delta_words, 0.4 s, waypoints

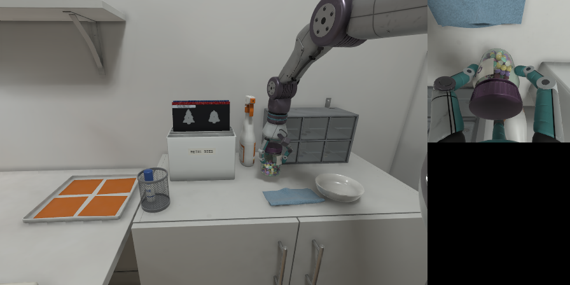R 189 295 656, -2 100 9, -91 -6 41, 60, tips 0 -40 123, 30 17 123, -31 18 123. Camera 383, 0 35 94, 100 0 0

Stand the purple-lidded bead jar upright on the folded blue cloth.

R right 24 up 6 near 65 cw 1 close 15t500520495i473484488m528485488
